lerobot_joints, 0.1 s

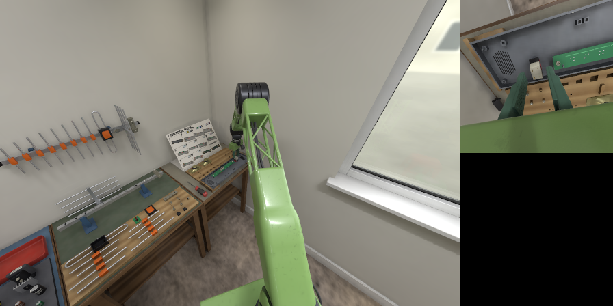R joints 10 52 85 0 43 137, 969 -156 46, 0 0 -100, -55 83 0, 36. Torso joints 615. Base. Camera 25 170 761, 79 -23 -56, -28 -96 0
{"j1.pos": 9.7, "j2.pos": 51.9, "j3.pos": 84.6, "j4.pos": 0.0, "j5.pos": 43.5, "j6.pos": 136.9, "grip.pos": 35, "t1.pos": 614.9, "forward.pos": 0.0, "left.pos": 0.0, "turn_left.pos": 0.0}

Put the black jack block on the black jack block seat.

{"j1.pos": 9.7, "j2.pos": 51.4, "j3.pos": 84.3, "j4.pos": 0.0, "j5.pos": 44.4, "j6.pos": 136.9, "grip.pos": 35, "t1.pos": 614.7, "forward.pos": 0.0, "left.pos": 0.0, "turn_left.pos": 0.0}
